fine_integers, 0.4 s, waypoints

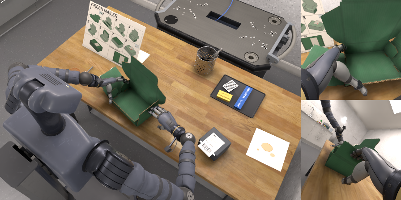R 473 -105 833, 14 70 -70, 15 68 72, 86, tips 15 -4 124, 21 97 126, 4 97 126, -13 98 121, -28 97 106. L 505 166 804, 0 -58 -82, -100 1 -1, 96, tips 29 32 112, 22 -130 108, 1 -131 109, -12 -130 105, -31 -125 83. Base. Camera -102 -491 2063, 45 32 -83, 59 -81 0
47296,-10477,83339,2930,28104,11862,8571,1503,-385,12415,2106,9656,12556,425,9715,12564,-1266,9764,12125,-2787,9671,10628,50451,16598,80375,18585,-18881,5987,9600,2877,3176,11240,2167,-12990,10773,109,-13059,10862,-1232,-13044,10450,-3070,-12511,8327,0,0,0

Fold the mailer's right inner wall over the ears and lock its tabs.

48188,-9169,83578,2844,27623,12739,8616,1508,-318,12401,2081,9694,12534,421,9730,12562,-1272,9821,12129,-2817,9865,10581,50519,16443,79605,18579,-18970,6112,9600,2264,2855,11487,1600,-13075,10655,711,-12543,11145,-1260,-13049,10435,-3042,-12533,8328,0,-5,-1
